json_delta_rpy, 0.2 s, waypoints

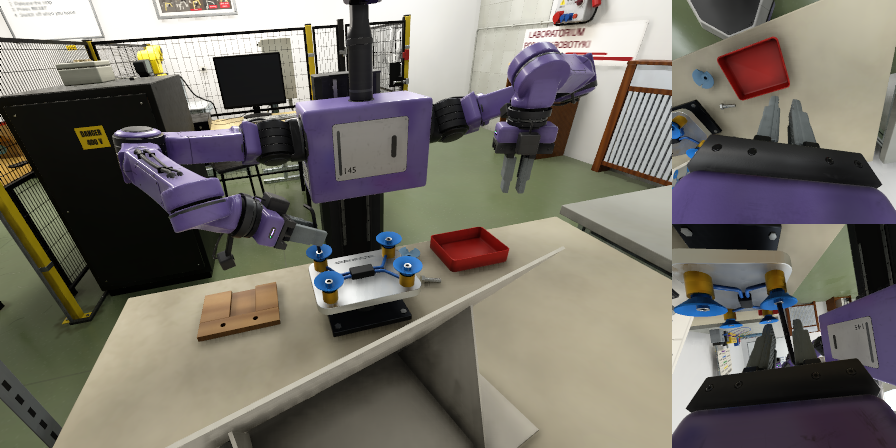R 403 -203 957, -27 79 -55, -95 -32 0, 26. L 390 216 980, 0 0 -100, 47 88 0, 17. Camera 898 -253 1254, -85 16 -49, 22 97 -7

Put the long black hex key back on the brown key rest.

{"right": {"position": {"x": 0.0, "y": -0.1, "z": 0.0}, "grip": 0.00}, "left": {"position": {"x": 0.3, "y": 0.0, "z": 0.1}}}
